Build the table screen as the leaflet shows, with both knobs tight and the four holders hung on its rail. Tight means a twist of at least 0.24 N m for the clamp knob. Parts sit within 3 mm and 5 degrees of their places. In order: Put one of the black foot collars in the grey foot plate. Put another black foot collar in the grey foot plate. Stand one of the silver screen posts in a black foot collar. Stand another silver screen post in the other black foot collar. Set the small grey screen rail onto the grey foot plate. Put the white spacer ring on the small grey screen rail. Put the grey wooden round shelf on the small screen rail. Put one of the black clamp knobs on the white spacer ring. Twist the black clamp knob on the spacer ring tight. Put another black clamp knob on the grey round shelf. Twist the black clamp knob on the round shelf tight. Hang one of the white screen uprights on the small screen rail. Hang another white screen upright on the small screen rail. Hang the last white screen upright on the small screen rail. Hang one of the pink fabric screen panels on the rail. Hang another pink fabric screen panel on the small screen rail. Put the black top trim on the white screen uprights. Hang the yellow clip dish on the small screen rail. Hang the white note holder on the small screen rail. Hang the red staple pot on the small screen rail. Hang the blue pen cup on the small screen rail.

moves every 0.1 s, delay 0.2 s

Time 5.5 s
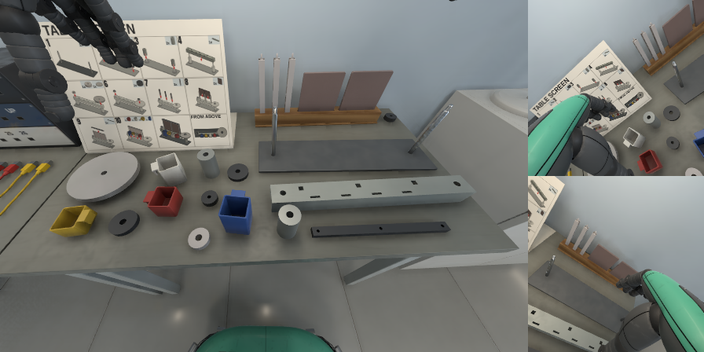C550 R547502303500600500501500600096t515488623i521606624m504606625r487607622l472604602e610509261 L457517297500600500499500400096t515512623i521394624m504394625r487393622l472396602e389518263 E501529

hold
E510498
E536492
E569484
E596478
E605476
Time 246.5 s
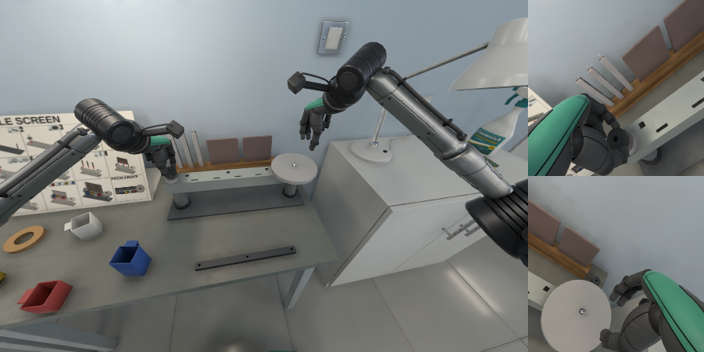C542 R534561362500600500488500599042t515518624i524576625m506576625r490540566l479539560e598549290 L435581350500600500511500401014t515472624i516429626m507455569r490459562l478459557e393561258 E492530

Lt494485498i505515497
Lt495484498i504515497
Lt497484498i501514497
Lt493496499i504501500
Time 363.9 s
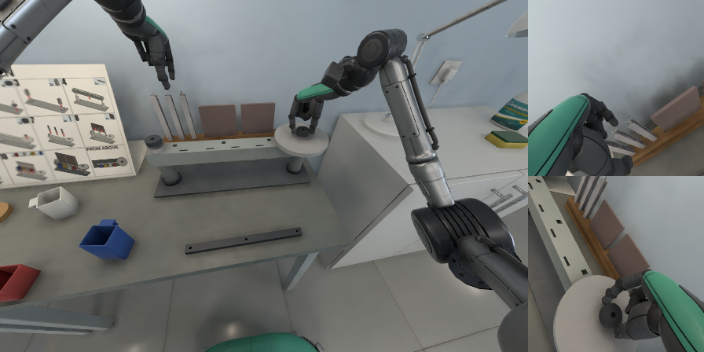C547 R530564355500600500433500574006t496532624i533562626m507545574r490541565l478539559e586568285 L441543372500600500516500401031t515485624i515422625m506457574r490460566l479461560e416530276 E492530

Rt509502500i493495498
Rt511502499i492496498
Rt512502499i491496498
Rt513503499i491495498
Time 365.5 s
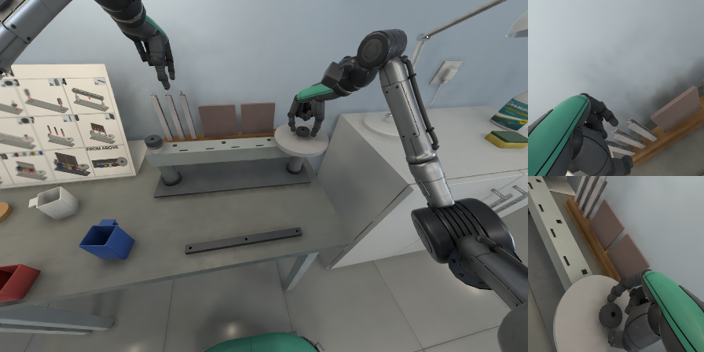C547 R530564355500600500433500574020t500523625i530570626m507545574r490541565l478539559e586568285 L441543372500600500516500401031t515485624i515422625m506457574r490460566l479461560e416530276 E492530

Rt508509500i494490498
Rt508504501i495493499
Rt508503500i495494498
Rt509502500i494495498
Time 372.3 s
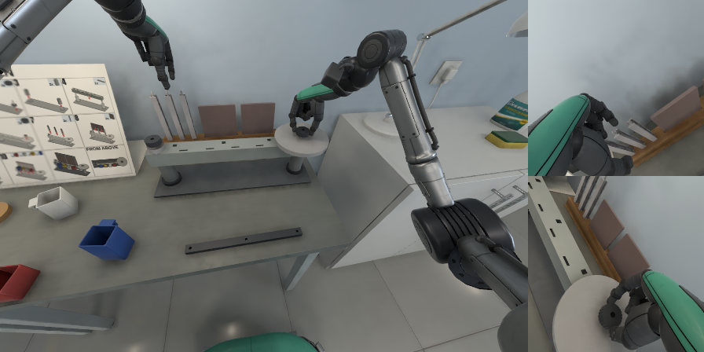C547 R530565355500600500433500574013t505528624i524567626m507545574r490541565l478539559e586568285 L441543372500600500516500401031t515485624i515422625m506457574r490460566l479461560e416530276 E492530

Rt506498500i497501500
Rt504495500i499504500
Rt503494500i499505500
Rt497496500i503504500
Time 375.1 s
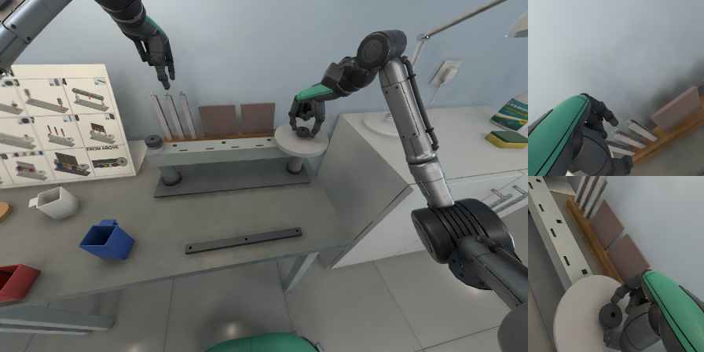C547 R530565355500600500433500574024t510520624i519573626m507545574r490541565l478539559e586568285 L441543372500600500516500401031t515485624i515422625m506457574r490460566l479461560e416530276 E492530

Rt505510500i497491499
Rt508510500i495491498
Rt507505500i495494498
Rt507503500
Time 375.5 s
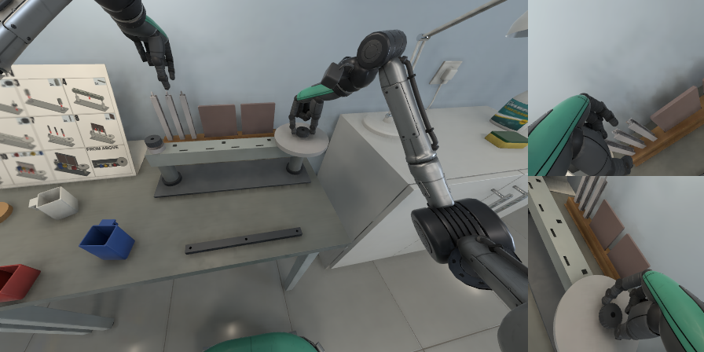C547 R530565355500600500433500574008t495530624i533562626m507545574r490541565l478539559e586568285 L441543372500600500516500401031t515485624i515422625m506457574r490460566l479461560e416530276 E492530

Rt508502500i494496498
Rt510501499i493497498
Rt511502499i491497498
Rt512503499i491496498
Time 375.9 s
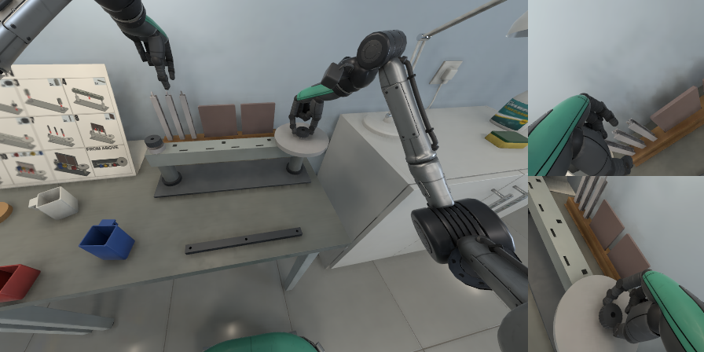C547 R530565355500600500433500574007t499532624i531562626m507545574r490541565l478539559e586568285 L441543372500600500516500401031t515485624i515422625m506457574r490460566l479461560e416530276 E492530

Rt512504499i491495499
Rt512506499i493494499
Rt510508498
Rt505499500i497502500
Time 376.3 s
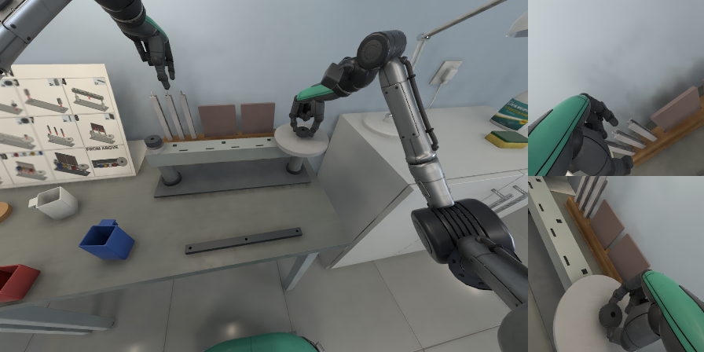C547 R530565355500600500433500574016t508525625i520568626m507545574r490541565l478539559e586568285 L441543371500600500516500401031t515485624i515422625m506457574r490460566l479461560e416530276 E492530

Rt503496500i498505500
Rt501495500i499505500
Rt495497500i505503500
Rt486501500i513499500
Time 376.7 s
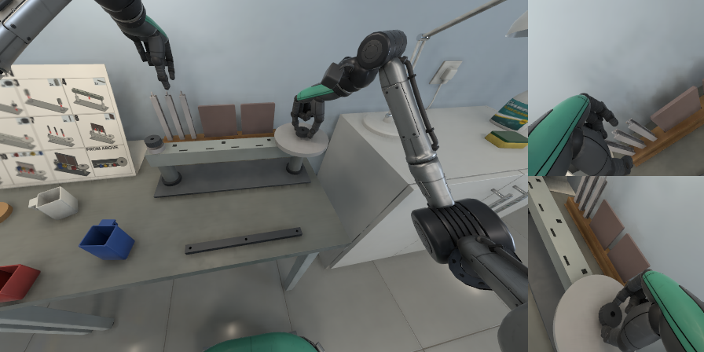C547 R530565355500600500433500574020t516522625i515570626m507545574r490541565l478539559e586568285 L441543372500600500516500401031t515485624i515422625m506457574r490460566l479461560e416530276 E492530

Rt481507500i518494500
Rt483509499i514492500
Rt492510499i506491499
Rt502510500i499491499
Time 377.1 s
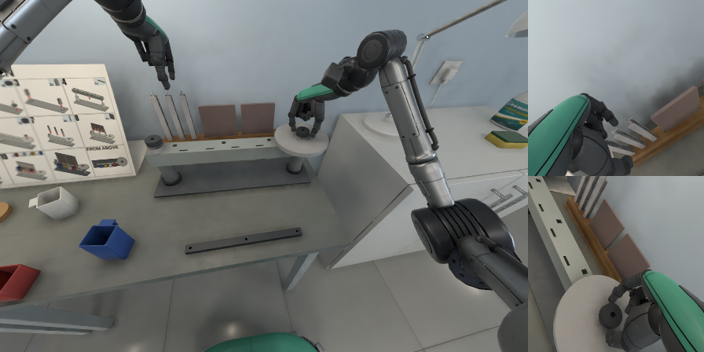C547 R530565355500600500433500574021t503521625i528571626m507545574r490541565l478539559e586568285 L441543372500600500516500401031t515485624i515422625m506457574r490460566l479461560e416530276 E492530

Rt507510500i495490498
Rt508506501i495493499
Rt507504500
Rt508503500i494495498
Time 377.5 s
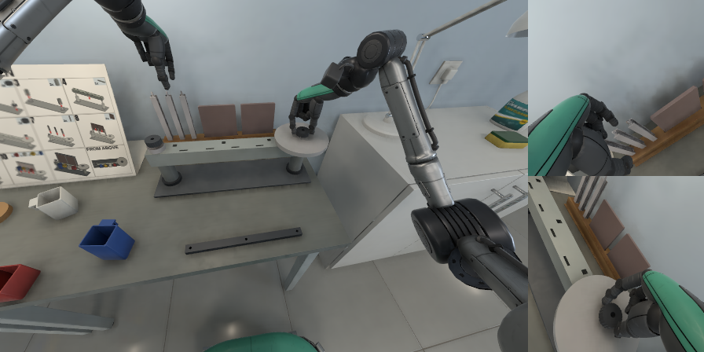C547 R530565355500600500433500574005t497533625i533561626m507545574r490541565l478539559e586568285 L441543372500600500516500401031t515485624i515422625m506457574r490460566l479461560e416530276 E492530

Rt509502500i493496498
Rt511502499i492497498
Rt512502499i491496498
Rt513504498i491496498
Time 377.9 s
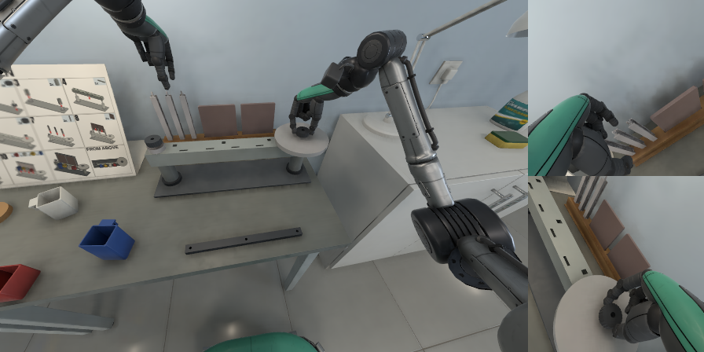C547 R530565355500600500433500574009t500530625i529563626m507545574r490541565l478539559e586568285 L441543372500600500516500401031t515485624i515422625m506457574r490460566l479461560e416530276 E492530

Rt513506498i492494498
Rt511508498i494493498
Rt506499500i496501500
Rt504497500i498504500
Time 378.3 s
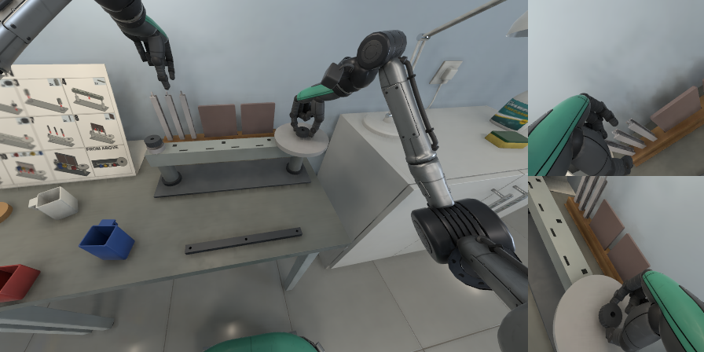C547 R530565355500600500433500574017t510524624i518568626m507545574r490541565l478539559e586568285 L441543372500600500516500401031t515485624i515422625m506457574r490460566l479461560e416530276 E492530

Rt503496500i499506500
Rt499497500i502504500
Rt490500500i510501500
Rt482505500i517495500
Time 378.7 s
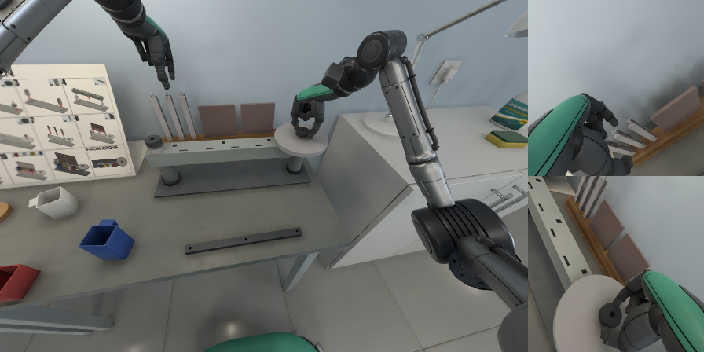C547 R530565355500600500433500574023t516521625i514572626m507545574r490541565l478539559e586568285 L441543371500600500516500401031t515485624i515422625m506457574r490460566l479461560e416530276 E492530

Rt481509500i517491500
Rt489510499i510491500
Rt498510500i501491499
Rt505510500i495491498
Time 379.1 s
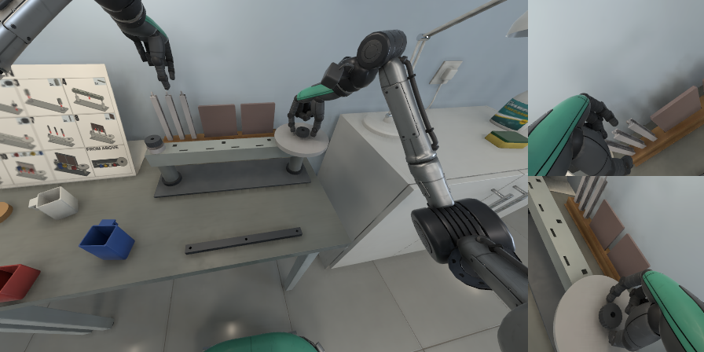C547 R530565355500600500433500574018t499524625i531569626m507545574r490541565l478539559e586568285 L441543372500600500516500401031t515485624i515422625m506457574r490460566l479461560e416530276 E492530

Rt507509500i494491498
Rt508505501i495493499
Rt508503500i495494498
Rt509502500i494495498
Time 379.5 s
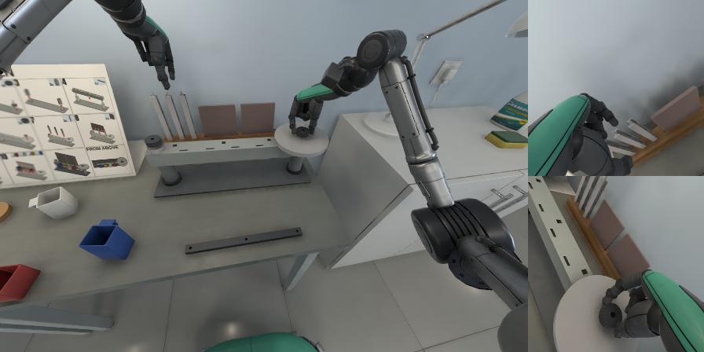C547 R530565355500600500433500574006t497532624i532562626m507545574r490541565l478539559e586568285 L441543372500600500516500401031t515485624i515422625m506457574r490460566l479461560e416530276 E492530

Rt511502499i492496498
Rt512502499i491496498
Rt513503499i491495498
Rt512505499i491494498
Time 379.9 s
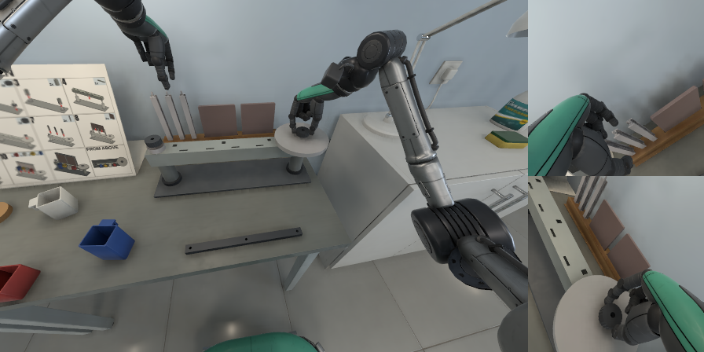C547 R530565355500600500433500574010t501529624i528565626m507545574r490541565l478539559e586568285 L441543372500600500516500401031t515485624i515422625m506457574r490460566l479461560e416530276 E492530

Rt511506498i493493498
Rt509507498
Rt505497500i498502500
Rt504494500i499505500
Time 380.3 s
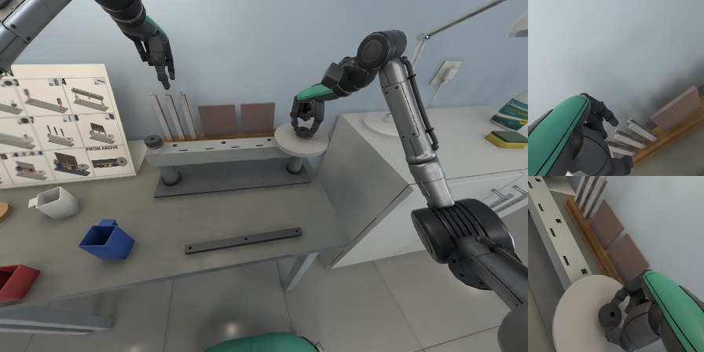C547 R530565355500600500433500574016t511525625i516568626m507545574r490541565l478539559e586568285 L441543371500600500516500401031t515485624i515422625m506457574r490460566l479461560e416530276 E492530

Rt502495500i500505500
Rt493497500i506503500
R500500500t484503500i514498500
Rt480508500i518493500
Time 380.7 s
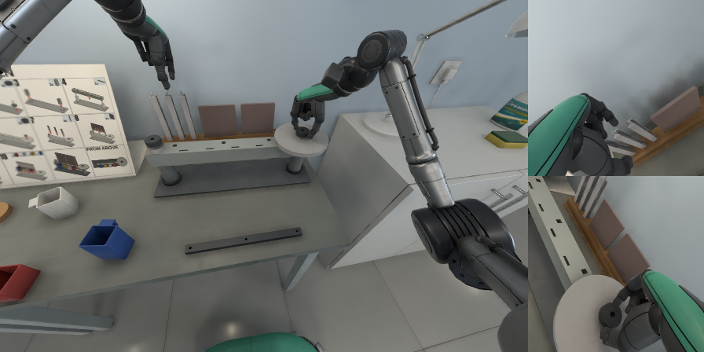C547 R530565355500600500433500574022t516521624i514572626m507545574r490541565l478539559e586568285 L441543372500600500516500401031t515485624i515422625m506457574r490460566l479461560e416530276 E492530

Rt486510499i514491500
Rt495510499i505491499
Rt504510500i498491499
Rt507510500i494490498
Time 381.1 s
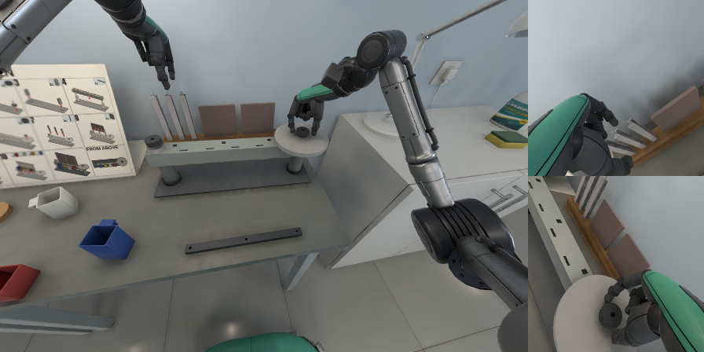C547 R530565355500600500433500574016t495525625i533567626m507545574r490541565l478539559e586568285 L441543372500600500516500401031t515485624i515422625m506457574r490460566l479461560e416530276 E492530

Rt508505501i495493499
Ri494494499
Rt509502500i494495498
Rt509502500i492495498
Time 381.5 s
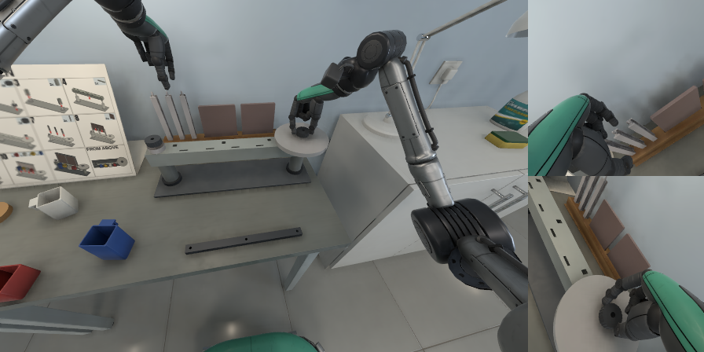C547 R530565355500600500433500574005t497533624i533562626m507545574r490541565l478539559e586568285 L441543372500600500516500401031t515485624i515422625m506457574r490460566l479461560e416530276 E492530

Rt511502499i491495498
Rt512503499i491495498
Rt512505498i491495498
Rt511506498i492493498
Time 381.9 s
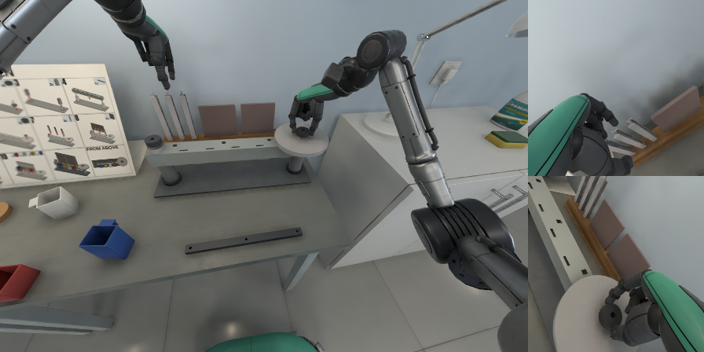C547 R530565355500600500433500574011t502529625i528565626m507545574r490541565l478539559e586568285 L441543372500600500516500401031t515485624i515422625m506457574r490460566l479461560e416530276 E492530

Rt510507498i495493498
Rt505499500i497501500
Rt503496500i499504500
Rt501495500i499505500
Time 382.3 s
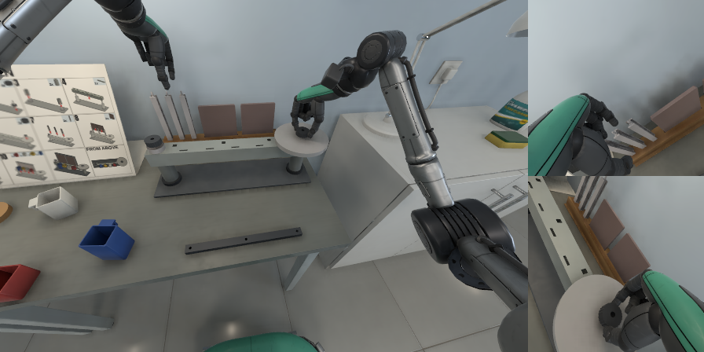C547 R530565355500600500433500574017t514524625i515568626m507545574r490541565l478539559e586568285 L441543372500600500516500401031t515485624i515422625m506457574r490460566l479461560e416530276 E492530

Rt496496500i503504500
Rt487500500i511500500
Rt481506500i517495500
Rt482510499i516491500
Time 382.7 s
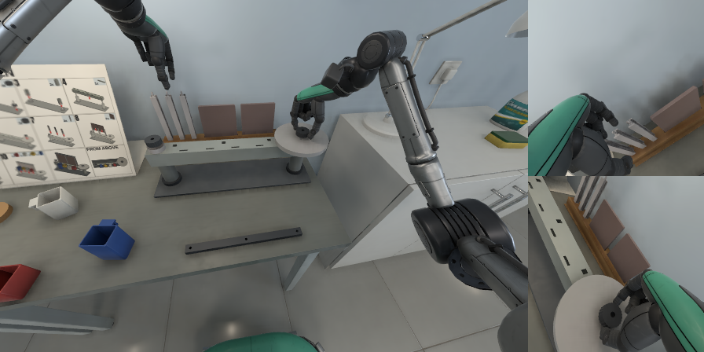C547 R530565355500600500433500574024t516520625i514573626m507545574r490541565l478539559e586568285 L441543372500600500516500401031t515485624i515422625m506457574r490460566l479461560e416530276 E492530

Rt491510499i508491499
Rt501510500i501491499
Rt507510500i496491498
Rt508509500i495491498
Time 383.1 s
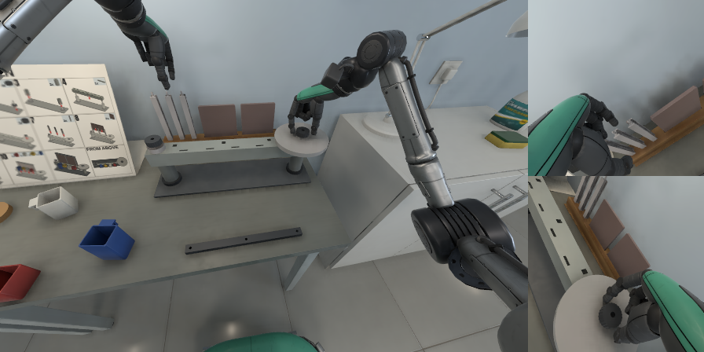C547 R530565355500600500433500574015t495526624i533567626m507545574r490541565l478539559e586568285 L441543372500600500516500401031t515485624i515422625m506457574r490460566l479461560e416530276 E492530

Rt507503500i495494499
Rt507502500i494495499
Rt509501500i493496499
Rt510502499i492497498
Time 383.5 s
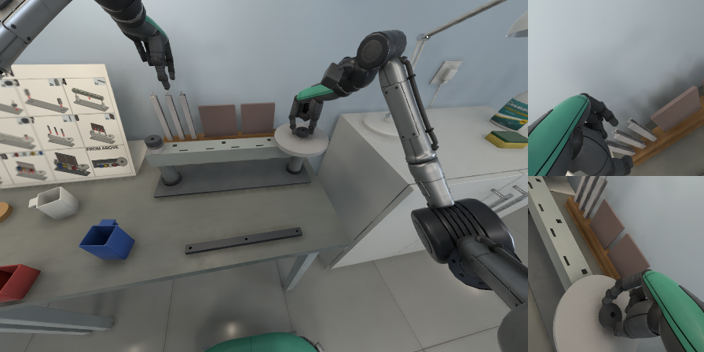C547 R530565355500600500433500574005t498533624i533561625m507545574r490541565l478539559e586568285 L441543372500600500516500401031t515485624i515422625m506457574r490460566l479461560e416530276 E492530

Rt512502499i492497498
Rt512504499i491496498
Rt512505498i491495498
Rt511507498
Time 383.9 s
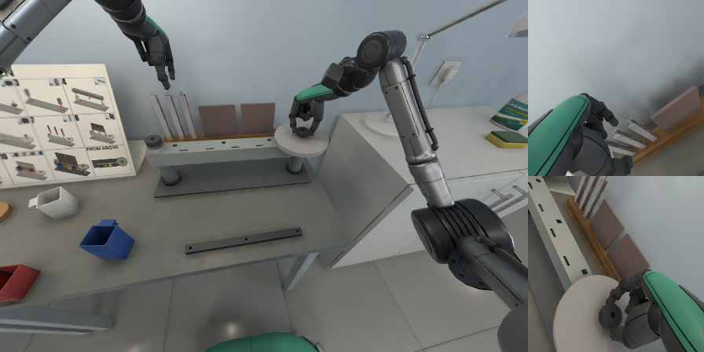C547 R530565355500600500433500574013t504527624i525566626m507545574r490541565l478539559e586568285 L441543372500600500516500401031t515485624i515422625m506457574r490460566l479461560e416530276 E492530

Rt509508498
Rt504498500i498503500
Rt502495500i498506500
Rt499495500i500505500
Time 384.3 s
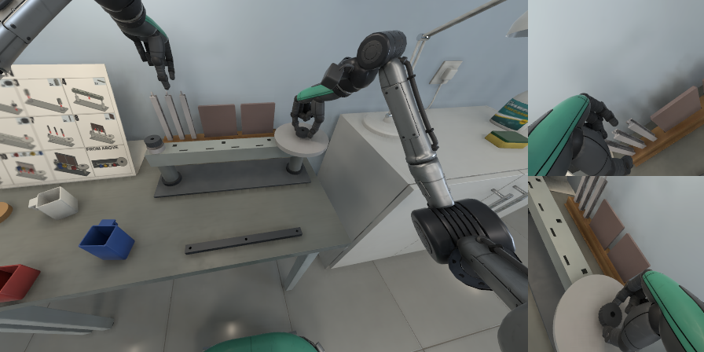C547 R530565355500600500433500574017t513524624i516568625m507545574r490541565l478539559e586568285 L441543372500600500516500401031t515485624i515422625m506457574r490460566l479461560e416530276 E492530

Rt491498500i508502500
Rt483503500i515497500
Rt481509500i518492500
Rt487510499i512491500
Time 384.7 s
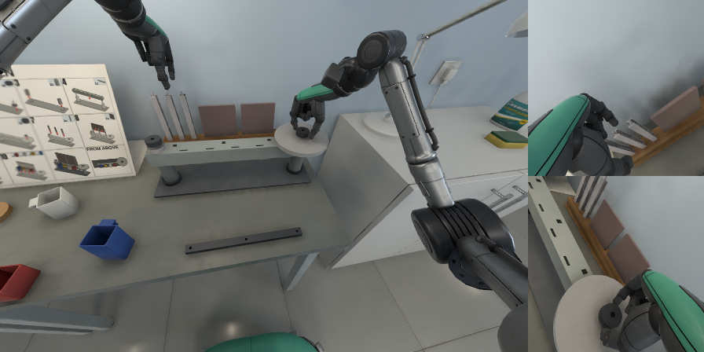C547 R530565355500600500433500574025t515519624i515573626m507545574r490541565l478539559e586568285 L441543372500600500516500401031t515485624i515422625m506457574r490460566l479461560e416530276 E492530

Rt497510500i504491500
Rt505510500i497491499
Rt508510500i494491498
Rt507505500i495494498
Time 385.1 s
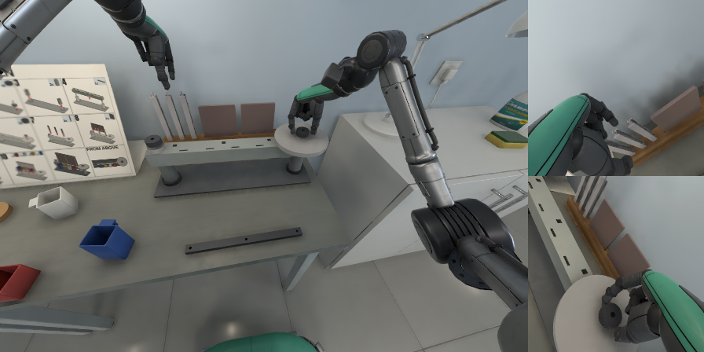C547 R530565355500600500433500574012t494528624i534565626m507545574r490541565l478539559e586568285 L441543372500600500516500401031t515485624i515422625m506457574r490460566l479461560e416530276 E492530

Rt507503500i495495498
Rt508502500i494496498
Rt510502499i492497498
Rt511502499i491497498
